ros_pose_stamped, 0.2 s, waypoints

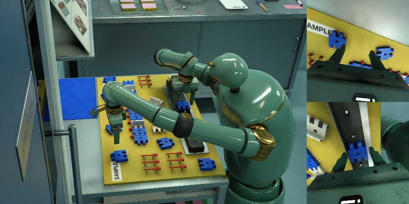R 360 -146 71, 1 0 -100, -100 0 -1, 66. L 689 62 73, -1 1 -100, 11 -99 -1, 72. Base. Camera 766 1327 1083, -15 -82 -56, -99 15 4
right_pose: {position: {x: 0.3599, y: -0.1463, z: 0.0707}, orientation: {x: -0.708, y: 0.707, z: -0.004, w: 0.006}}
right_gripper: {position: 0.0664}
left_pose: {position: {x: 0.6895, y: 0.0615, z: 0.0733}, orientation: {x: -0.998, y: -0.056, z: 0.003, w: 0.003}}
left_gripper: {position: 0.0720}
base: {forward: 0.0000, left: 0.0000, turn_left: 0.000}

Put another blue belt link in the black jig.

right_pose: {position: {x: 0.3624, y: -0.1452, z: 0.0840}, orientation: {x: -0.708, y: 0.706, z: -0.001, w: 0.002}}
left_pose: {position: {x: 0.6817, y: 0.1121, z: 0.0685}, orientation: {x: -0.999, y: -0.052, z: 0.001, w: 0.003}}
base: {forward: 0.0003, left: 0.0007, turn_left: 0.000}
